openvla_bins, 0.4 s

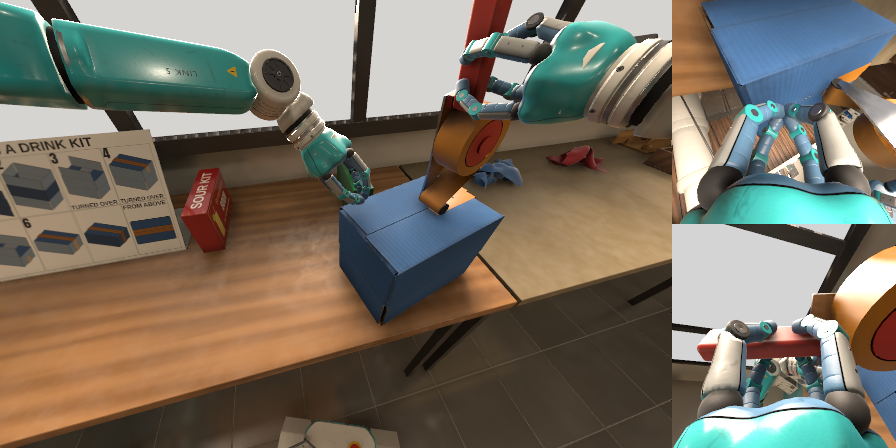R 173 -192 276, -51 -56 65, -45 82 35, 26, tips 0 -19 123, 20 0 122, 0 20 122, -20 0 123. L 43 -52 405, 63 65 42, 30 -70 64, 3, tips 0 9 122, 7 0 122, 0 -8 122, -6 0 122. Base. Head 6 44. Camera 468, 0 -72 -69

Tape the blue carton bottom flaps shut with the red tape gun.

128 128 128 128 128 128 21 128 128 128 128 128 128 128 128 128 128 128 128 127 137 139 132 135 135 10 128 133 132 137 128 134 128 118 134 118 128 134 128 128 128 128 128
